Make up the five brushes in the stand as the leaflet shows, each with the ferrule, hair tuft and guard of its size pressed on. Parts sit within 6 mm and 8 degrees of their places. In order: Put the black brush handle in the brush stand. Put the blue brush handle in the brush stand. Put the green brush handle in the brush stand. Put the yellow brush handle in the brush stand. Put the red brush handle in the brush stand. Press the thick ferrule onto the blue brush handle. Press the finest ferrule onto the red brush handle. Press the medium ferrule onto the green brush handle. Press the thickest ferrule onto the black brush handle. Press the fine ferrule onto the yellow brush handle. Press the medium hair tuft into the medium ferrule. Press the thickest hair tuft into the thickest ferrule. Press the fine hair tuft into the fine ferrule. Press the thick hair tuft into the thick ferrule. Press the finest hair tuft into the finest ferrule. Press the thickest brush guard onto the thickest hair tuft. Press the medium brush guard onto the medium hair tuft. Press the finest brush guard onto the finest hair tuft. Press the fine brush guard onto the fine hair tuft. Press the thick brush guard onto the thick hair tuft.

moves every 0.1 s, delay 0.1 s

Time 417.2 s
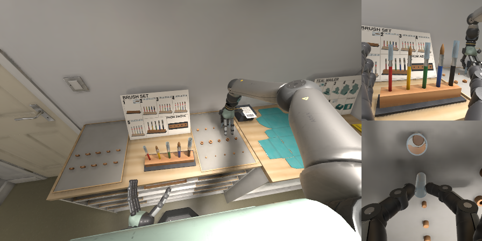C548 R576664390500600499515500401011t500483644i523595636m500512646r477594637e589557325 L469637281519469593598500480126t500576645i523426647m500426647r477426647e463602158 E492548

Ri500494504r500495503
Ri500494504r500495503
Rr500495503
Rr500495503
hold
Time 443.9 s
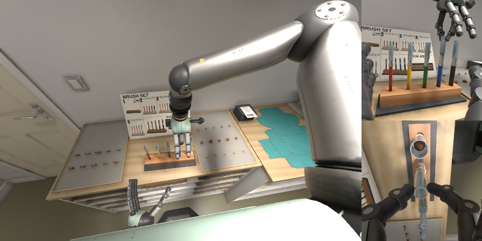C548 R499620329499600498515498401015t500481644i523590639m500514646r477590639e568518323 L469636282519469593598500480126t500576645i523426647m500426647r477426647e464601158 E492548

R500505498
R500505499
R500504499m500496499
R500504499m500498500r500499500
R500503499t500500501i500513490m500501502r500513490
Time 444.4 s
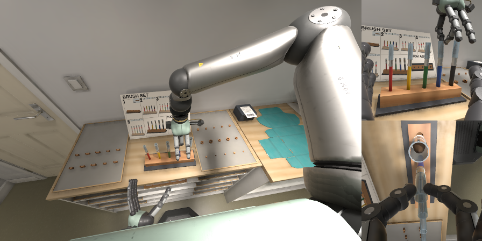C548 R499623329499600498515498401008t500484644i523590639m500509645r477590639e567519324 L469636282519469593598500480126t500576645i523426647m500426647r477426647e464601158 E492548

R500502499t500502501m500499502
R500501499t500503501m500498501
R500501499t500504500m500495500
R500501499t500504500m500495500r500501499
R500501499t500505500
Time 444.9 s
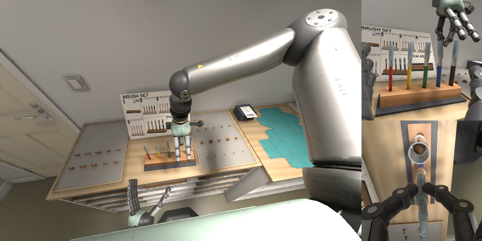C548 R499624329499600498515498401003t500486645i523602629m500507647r477603629e567520324 L469636282519469593598500480126t500576645i523426647m500426647r477426647e464601158 E492548

hold
R500501499t500505500
Rt500505500
R500501499t500502499m500496498
Rt500504498i500498502m500492496r500496503
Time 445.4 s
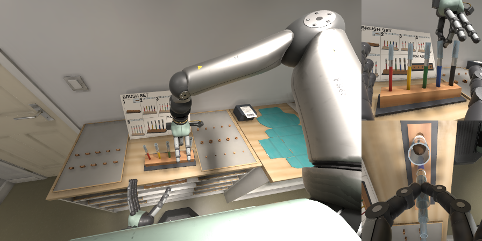C548 R499625329499600498515498401000t500491645i523603629m500506647r477603629e567521324 L469636282519469593598500480126t500576645i523426647m500426647r477426647e464601158 E492548

Rt500503498i500496504m500493497r500495504
Ri500495504r500495504
Ri500496504r500496503
Ri500496503r500496503
Rt500501499i500498502m500496498r500498502
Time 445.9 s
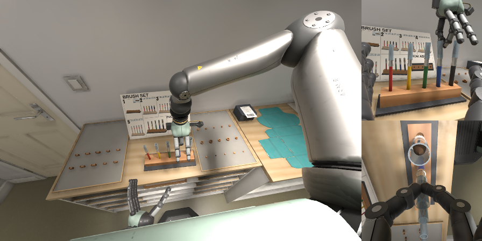C548 R499625329499600498515498401000t500491645i523598633m500505647r477597634e567521325 L469636282519469593598500480126t500576645i523426647m500426647r477426647e464601158 E492548

Rt500493500i500503498m500507500r500502499
Rt500484500i500508493m500518500r500506496
Rt500482500m500521500r500506495
hold
Rt500492500r500502498
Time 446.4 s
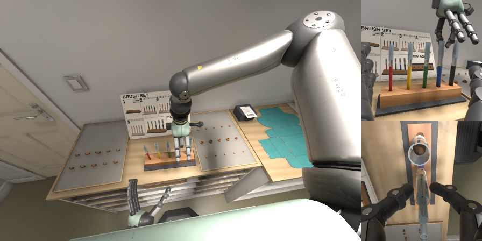C548 R499625329499600498515498401027t500477645i523601630m500521647r477601631e567521325 L469636282519469593598500480126t500576645i523426647m500426647r477426647e464601158 E492548

Ri500501499
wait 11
R499500499
R498500498
R496499498
R495498498
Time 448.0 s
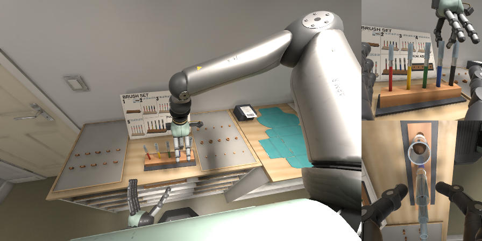C548 R499625329499600498515498401037t500472645i523602629m500526646r477602629e566521325 L469636282519469593598500480126t500576645i523426647m500426647r477426647e464601158 E492548

R495498498
R497498499
hold
R500499499e498496499
hold
